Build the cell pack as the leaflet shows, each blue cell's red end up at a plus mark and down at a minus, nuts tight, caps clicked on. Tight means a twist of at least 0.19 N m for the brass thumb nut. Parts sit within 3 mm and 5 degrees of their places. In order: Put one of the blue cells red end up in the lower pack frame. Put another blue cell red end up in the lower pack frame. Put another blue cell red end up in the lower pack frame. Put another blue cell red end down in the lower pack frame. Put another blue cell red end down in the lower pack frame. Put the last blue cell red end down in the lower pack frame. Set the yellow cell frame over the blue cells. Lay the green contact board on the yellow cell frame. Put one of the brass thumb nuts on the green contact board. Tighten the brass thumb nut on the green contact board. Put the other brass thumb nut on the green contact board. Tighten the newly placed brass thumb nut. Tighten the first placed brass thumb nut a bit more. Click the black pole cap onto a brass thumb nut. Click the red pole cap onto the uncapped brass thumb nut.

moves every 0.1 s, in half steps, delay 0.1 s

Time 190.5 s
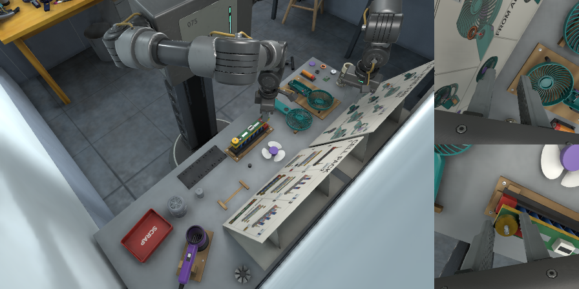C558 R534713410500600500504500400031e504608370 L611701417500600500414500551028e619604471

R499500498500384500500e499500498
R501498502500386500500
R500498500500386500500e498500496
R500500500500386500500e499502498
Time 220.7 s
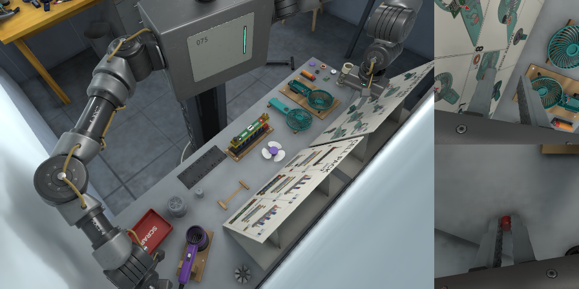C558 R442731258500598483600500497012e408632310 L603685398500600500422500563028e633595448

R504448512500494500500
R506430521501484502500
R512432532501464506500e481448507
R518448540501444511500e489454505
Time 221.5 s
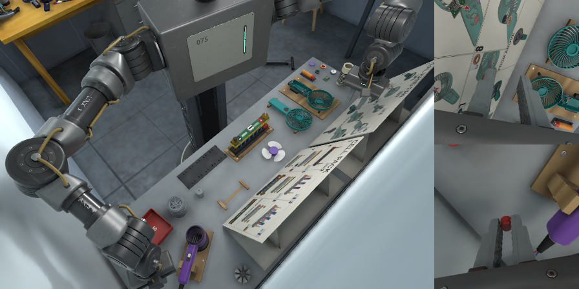C558 R448714270500599484583509556012e404617312 L604686398500600500422500563028e633596448

R526472547504420512500e499484503
R524474548504420512500e499484503
R526474547504420512500e505478502
R528474546504420512500e510472502
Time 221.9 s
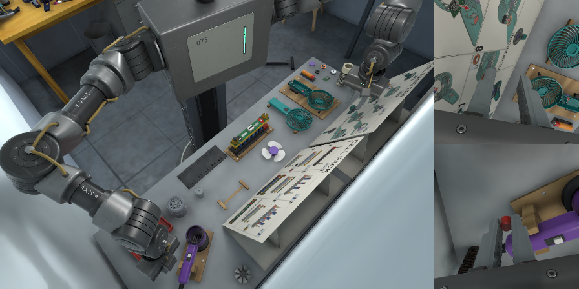C558 R453708279500599486540513591012e403614313 L603685398500600500422500563028e633595448

R526474547504420512500e514470502
R525474546503420510500e513470503
R525474546503422510500
R525476546503420510500
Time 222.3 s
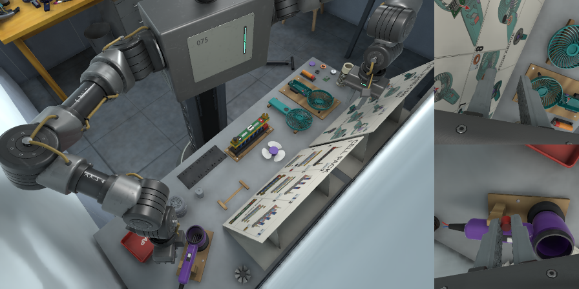C558 R458703288500599488487512598012e406608313 L604685399500600500422500563028e633596448

R524478539503420510500
R520486530503420510500
R517492520502420508500e516482501
R513496513502420508500
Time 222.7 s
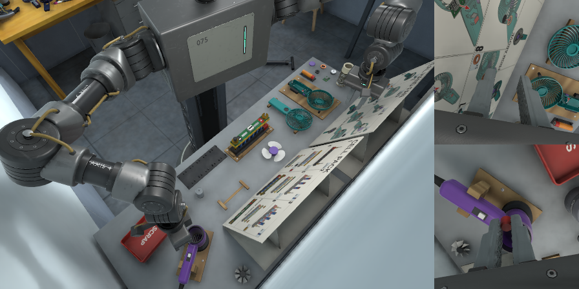C558 R462700295500599489436508577012e409605313 L604685399500600500422500563028e633596448

R512498510502420508500
R510500511504420507500
R511500512504420507500e507508496
R513498512502420508500e509508495
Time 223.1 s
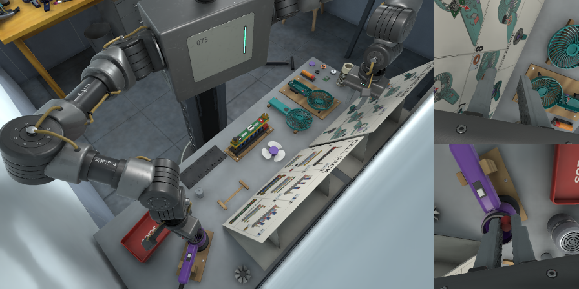C558 R465700297500600491405503532012e411604313 L603685399500600500422500563028e633595448

R512498510502420508500e512504496
R512498510502420508500e515492499
R512500510503420505500e512490501
R513498512503418505500
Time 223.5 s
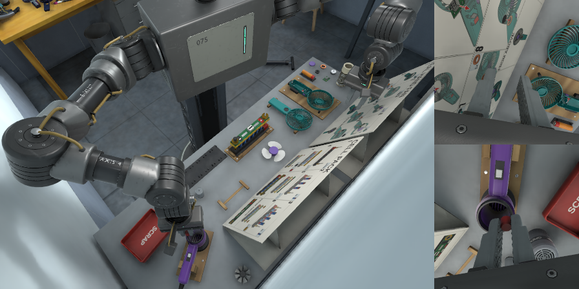C558 R467700299500600492402498478012e414603313 L604685398500600500422500563028e633595448

R513498512503418505500
R510498511503420505500
R513500512503420505500
R513500513503420505500e509508495
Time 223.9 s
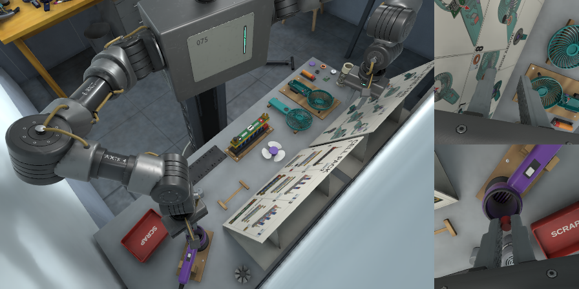C558 R469699301500600494428496430012e416602313 L603685399500600500422500563028e633595448

R521500523502418504500
R529500535502418504500
R539500545502420504500
R544500552502420504500
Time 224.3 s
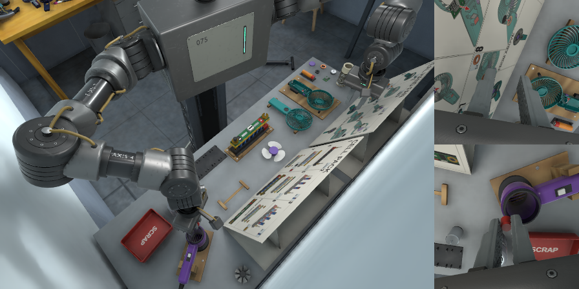C558 R475699307500600495476495403012e421602312 L603685398500600500422500563028e633595448

R546500555502420504500
R547502557504420503500e560486503
R547502557504418503500e563486504
R547502557504420503500
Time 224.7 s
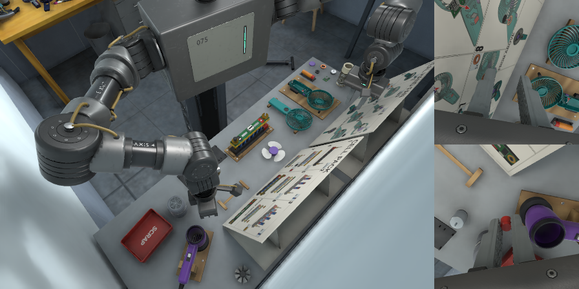C558 R484700318500600496531497405012e432600312 L603685399500600500422500563028e633595448

R547500557503420501500
R547502557503420501500
R547502557503420501500
R547502557503420501500
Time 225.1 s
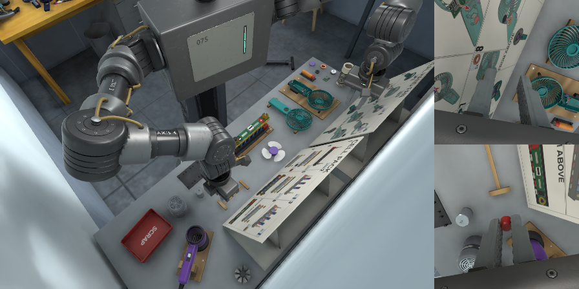C558 R493700329500600498576498435012e444599313 L603685399500600500422500563028e633595448

R545502558503420501500e567492518
R544502556503420501500
R538500548503432501500
R530500537502448499500
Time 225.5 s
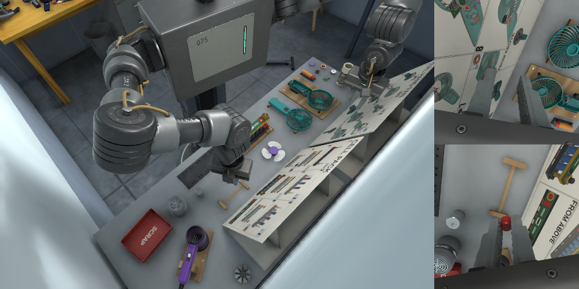C558 R502700340500600500598500483012e456598316 L604685399500600500422500563028e633596448

R517500520500470500500
R507500510500486500500
hold
R500500500
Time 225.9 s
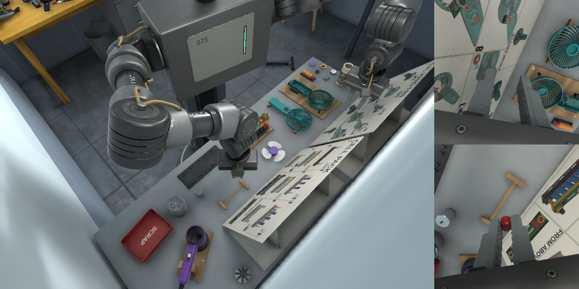C558 R504700343500600500600500497012e460598317 L603685399500600500422500563028e633595448

hold
B499500501
B495500509
B488500525
L500498504 B479499545
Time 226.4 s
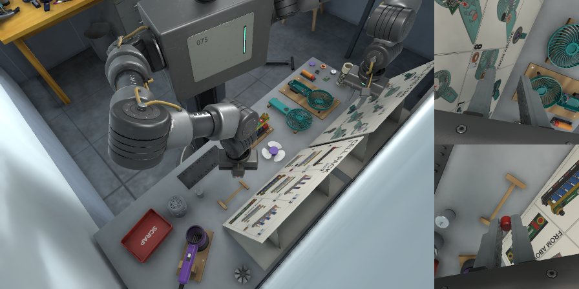C558 R506701344500600500600500499012e461598319 L604686402500600500421500561028e632595453

R501496506 B472498561
R504496507498498501500 L501498511 B467498572
B466497574
L498500501 B467497572
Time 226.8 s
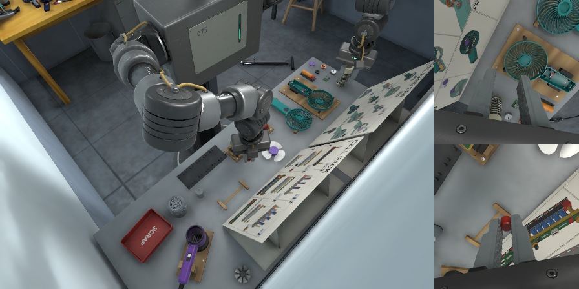C558 R517700363500600500599500517012e478598328 L603685437500600500411500546028e622596491

B471498564
B477498548
B485499532
R498502496 L502500495
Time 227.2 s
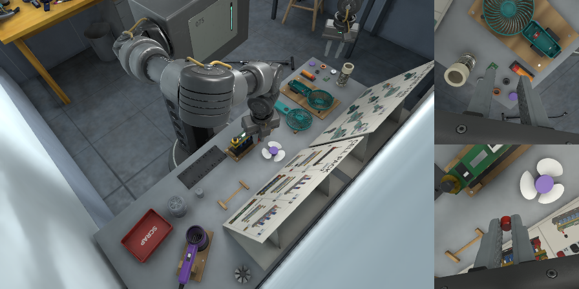C558 R524700377500600499595500532012e491598338 L598685464500600499405500533028e609596520

R499502494502502499500 L502500490
L502500490
hold
hold
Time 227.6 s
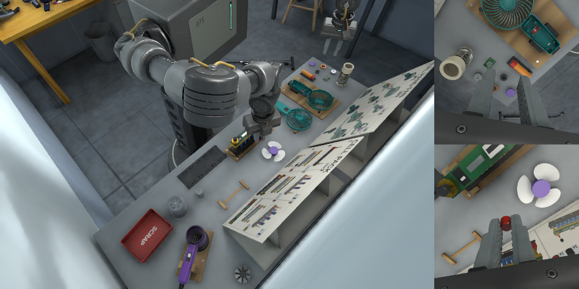C558 R524701376500600500595500531012e491598337 L598685463500600500405500532028e609596520

R498498505
hold
hold
hold
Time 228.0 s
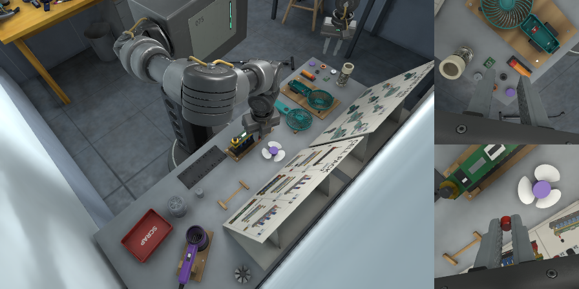C558 R524701377500600500595500531012e490598337 L598685463500600500405500533028e609596520

hold
hold
R504498516497500499500
R509496536495500498500
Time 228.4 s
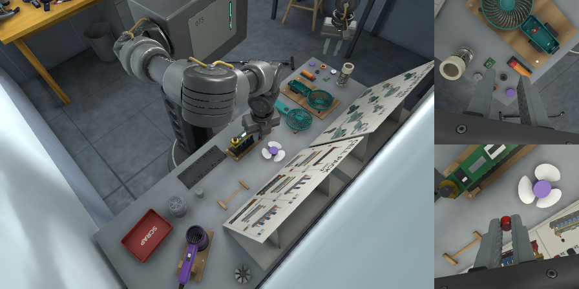C558 R524701378501600500595500531012e491598338 L598685463500600500405500533028e609595520

R519492564492500497500
R525490588487500497500
R528488605485500496500
R529490606484500495500
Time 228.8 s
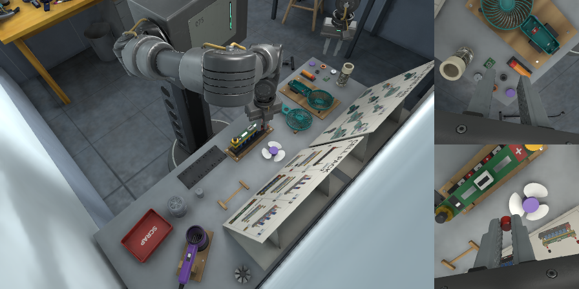C558 R529699393502600492595500531012e505596353 L598685463500600500405500533028e609595520

R528494596486500494500
R523502580488500495500e553494605
R515512553e534500572
R509516527497500499500e521510537
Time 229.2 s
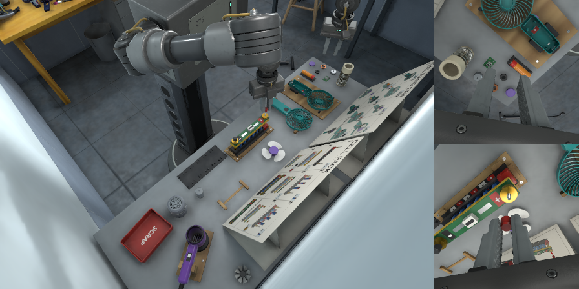C558 R533699409505599484595500531012e516594373 L598685463500600500405500533028e609596520

R504512507
hold
hold
hold
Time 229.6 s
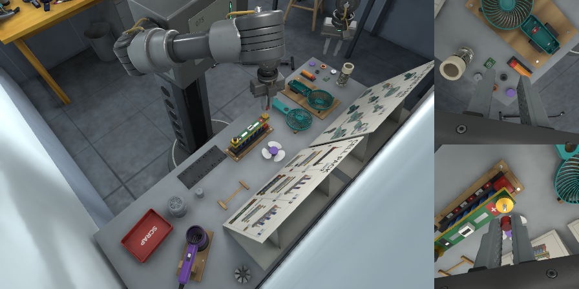C558 R534701410505599484595500531012e517596375 L598685463500600500405500533028e609595520

hold
R500510500
R499522498
R499528498
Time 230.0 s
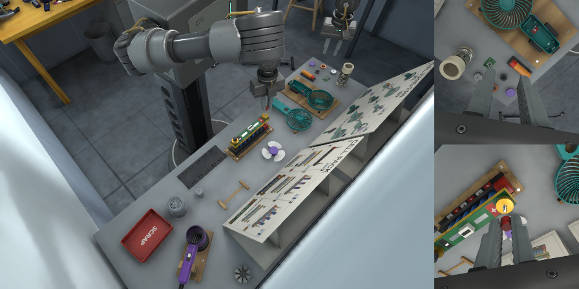C558 R534703410505599484595500531012e518597375 L598685463500600500405500533028e609595520

R500526500
R498522501
R498516501
hold
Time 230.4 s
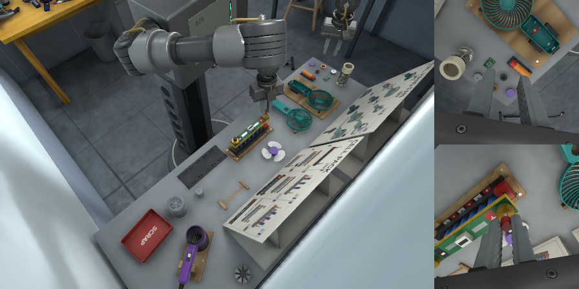C558 R534707410505598484595500531012e519601375 L598685463500600500405500533028e609595520

R500502500
R500502500
hold
hold
R500502500
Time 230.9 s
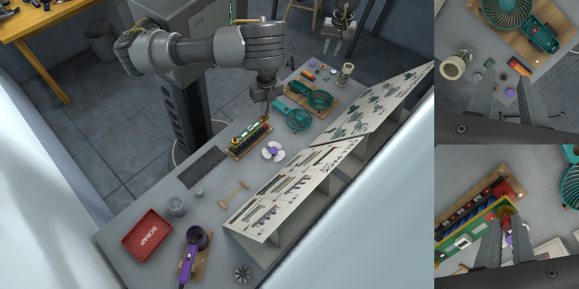C558 R534707410505598483595500531012e520601375 L598685463500600500405500533028e609595520

R500506500
R500512500
R500514500
R500512500
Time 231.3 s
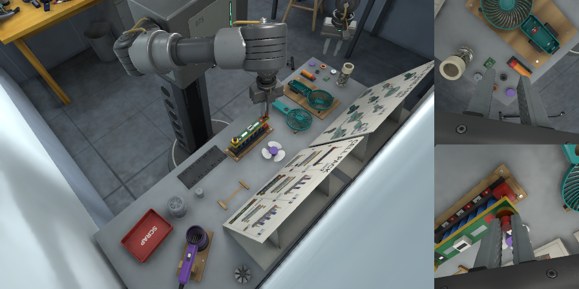C558 R534709410505598483595500531012e520603375 L598685463500600500405500533028e609595520

R501512502
hold
hold
R501508502
R501504502
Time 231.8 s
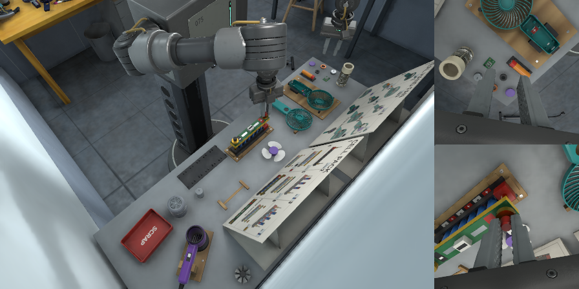C558 R534709410505598483595500531012e520603375 L598685463500600500405500533028e609596520

R501500502
R501496502
hold
hold
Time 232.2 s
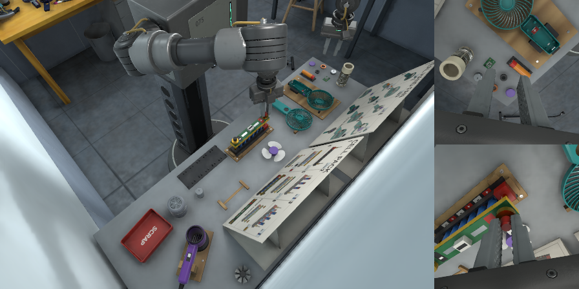C558 R534709410505598483595500531012e520603375 L598685463500600500405500533028e609596520

R501496502499498498515
R501496502499498498513
hold
hold
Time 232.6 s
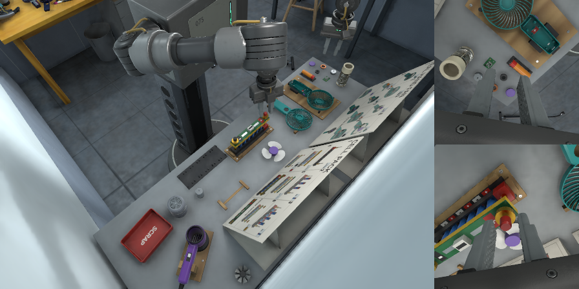C558 R534708410506598483595500531025e520602375 L598685463500600500405500533028e609595520

R499498498
R498486501
R497474504
R497466504
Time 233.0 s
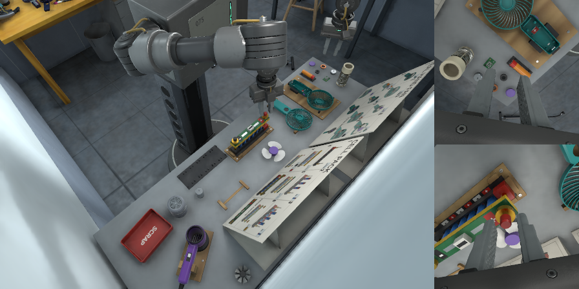C558 R534706411506598483595500532025e519600375 L598685463500600500405500533028e609595520

R498464501
R492450493
R484438481
R469436466
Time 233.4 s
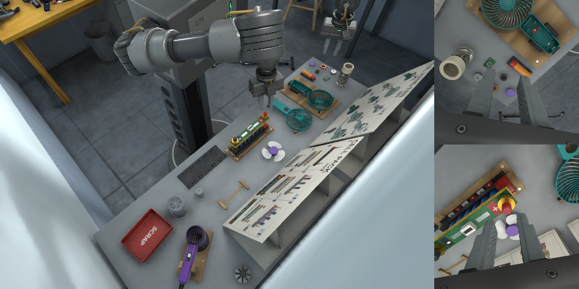C558 R532696409506598483595500531025e515592373 L598685463500600500405500533028e609595520

R462444456e452446457
R464460460
R475476472
R487490487
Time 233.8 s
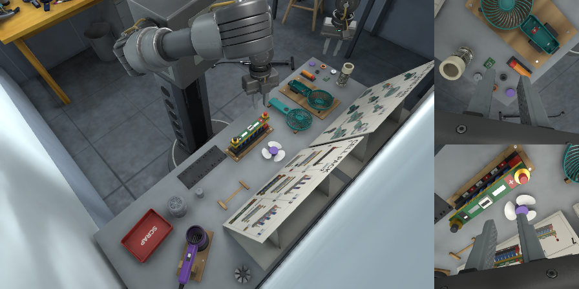C558 R526688402506598483595499532025e507584366 L598685463500600500405500533028e609596520

hold
hold
hold
hold
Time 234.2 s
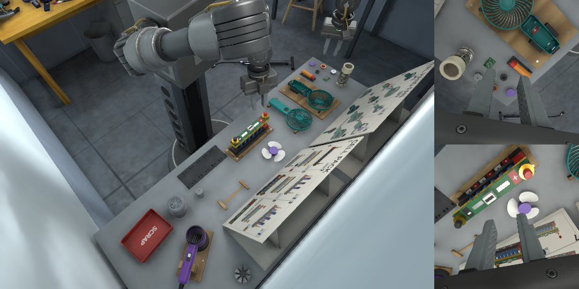C558 R525687402506598483595500531025e507584365 L598685463500600500405500533028e609596520

hold
hold
hold
hold
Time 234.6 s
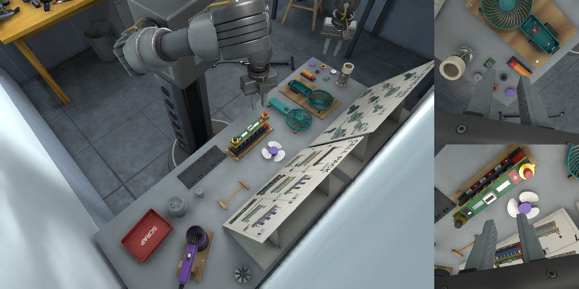C558 R525687402506598483595500531025e507584365 L598685463500600500405500533028e609596520

hold
hold
hold
hold
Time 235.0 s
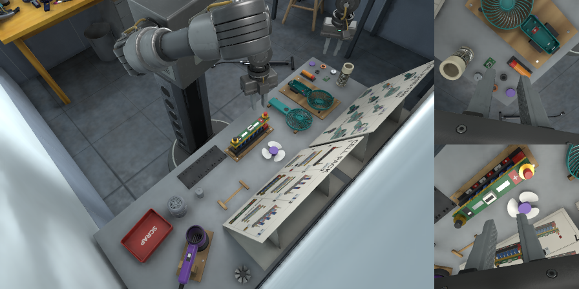C558 R525687402506598483595500531025e507584365 L598685463500600500405500533028e609596520

done
